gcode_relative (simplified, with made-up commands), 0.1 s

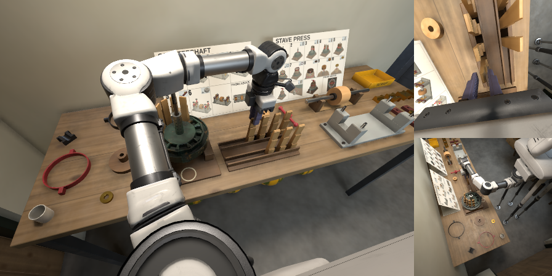R 650 -310 976, -1 -1 -100, -100 0 1, 22. Base. Camera 245 -20 1416, 63 -17 -76, -26 -96 0

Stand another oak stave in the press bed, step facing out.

G91 G1 X0.0 Y0.0 Z0.0 A0.0 B0.0 C0.0 S0.0
